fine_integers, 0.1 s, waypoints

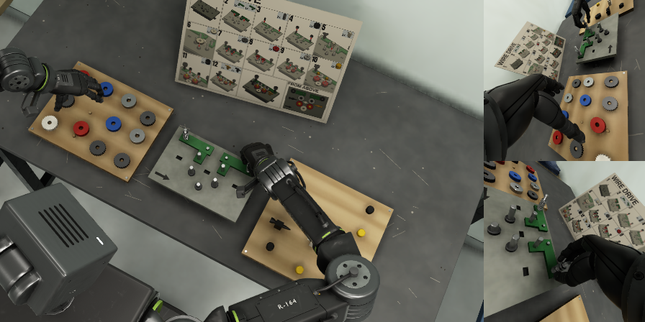R 529 -134 74, 1 1 -100, 71 71 2, 18, tips 13 24 105, 20 55 105, 5 55 105, -9 35 49, -18 34 45. L 450 281 144, 0 0 -100, -71 71 0, 81, tips 13 10 103, 18 -89 104, 3 -90 105, -11 -90 102, -24 -88 86. Base. Camera 34 -251 1396, 35 10 -93, 46 -89 8
52948,-13362,7433,12004,28960,296,1841,1271,2406,10468,2042,5479,10500,457,5534,10504,-866,3482,4888,-1843,3385,4490,45003,28100,14397,12004,-29003,-1,8060,1267,1041,10328,1772,-8912,10422,334,-8963,10522,-1053,-9010,10211,-2366,-8797,8568,0,0,0

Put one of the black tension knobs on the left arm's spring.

52971,-13337,8581,11878,29004,311,2003,1281,2298,10466,2040,5547,10501,557,5534,10503,-863,3353,5365,-1753,3341,4739,44998,28083,14399,12006,-29006,-10,8060,1267,1034,10330,1773,-8904,10425,334,-8954,10524,-1053,-9010,10210,-2366,-8788,8574,-35,5,0
